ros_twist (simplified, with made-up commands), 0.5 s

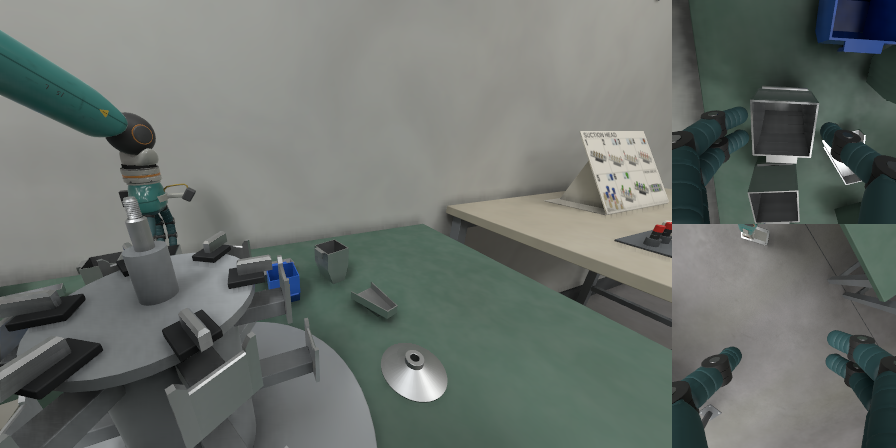R 298 -409 388, -1 0 -100, 97 26 -1, 76, tips 0 -47 145, 12 46 147, -12 46 146. L 403 604 85, -1 2 -100, -61 -79 -1, 64, tips 0 42 145, 12 -40 147, -12 -40 147. Base. Head 30 21. Camera 188 47 323, 81 47 -36, 50 -87 0

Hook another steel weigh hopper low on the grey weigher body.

right_twist: {linear: {x: 0.000, y: 0.000, z: 0.000}, angular: {x: 0.00, y: 0.00, z: 0.00}}
right_gripper: {position: 0.076}
right_thumb: {thumb_x: 0.000, thumb_y: 0.000, thumb_z: 0.000}
right_index: {index_x: 0.000, index_y: 0.000, index_z: 0.000}
right_middle: {middle_x: 0.000, middle_y: 0.000, middle_z: 0.000}
left_twist: {linear: {x: -0.001, y: 0.000, z: -0.030}, angular: {x: 0.00, y: 0.00, z: 0.00}}
left_gripper: {position: 0.036}
left_thumb: {thumb_x: 0.000, thumb_y: -0.039, thumb_z: -0.008}
left_index: {index_x: 0.000, index_y: 0.030, index_z: -0.006}
left_middle: {middle_x: 0.000, middle_y: 0.030, middle_z: -0.005}
cmd_vel: {linear: {x: 0.000, y: 0.000}, angular: {z: 0.000}}
head: {pan: 0.00, tilt: 0.00}
